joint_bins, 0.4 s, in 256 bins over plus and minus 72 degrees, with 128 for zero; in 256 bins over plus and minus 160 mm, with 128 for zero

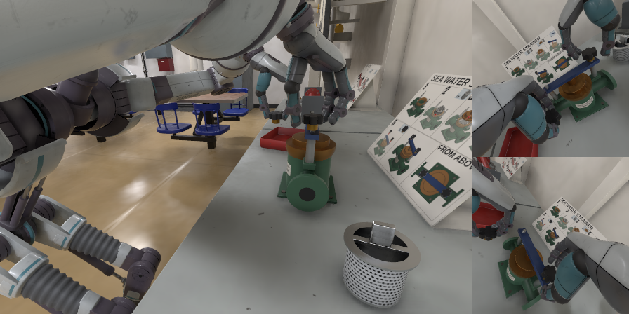R joints 143 46 -83 116 -97 76 -132, 696 -65 213, -1 0 -100, 91 42 0, 57, tips 21 19 153, 30 96 154, 6 97 154. L joints 127 52 -65 128 72 -93 61, 644 129 180, 1 1 -100, -98 19 -1, 25, tips 21 -29 153, 29 -77 155, 5 -71 153. Torso joints 280. Camera 574 -556 323, -8 92 -38, 100 7 -4

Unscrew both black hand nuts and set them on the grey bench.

135 111 120 126 118 171 206 121 128 130 128 128 127 128 128 127 128 113 139 127 137 123 146 112 23 128 130 129 128 127 128 128 127 129 129
